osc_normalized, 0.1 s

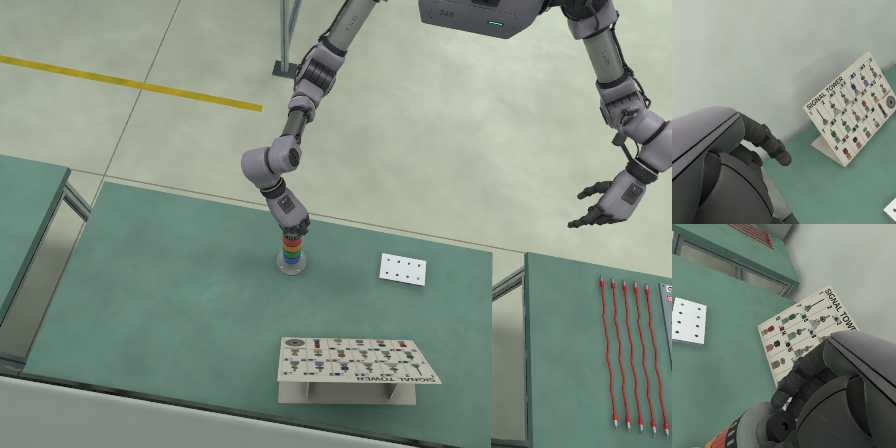R 541 -348 322, 0 0 -100, 56 83 0, 28, tips 15 25 125, 22 69 126, 5 68 125, -11 40 66, -27 38 60. L 480 324 554, -8 -24 -97, -97 23 3, 48, tips 15 -3 124, 24 -90 126, 5 -43 74, -11 -40 66, -27 -38 59. Base. Camera 1040 -267 1452, -42 3 -91, -15 98 10

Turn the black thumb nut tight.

[0.003, -0.003, 0.000, 0.002, -0.005, 0.310, 0.41, 0.000, 0.000, 0.000, 0.000, 0.000, 0.000, 0.000, 0.000, 0.000, 0.000, 0.000, 0.000, 0.000, 0.000, 0.000, 0.000, 0.000, 0.000, 0.000, 0.000, 0.000, -0.01, 0.000, 0.000, 0.000, 0.000, 0.000, 0.000, 0.000, 0.000, 0.000, 0.000, 0.000, 0.000, 0.000, 0.000, 0.000, 0.000, 0.000, 0.000]
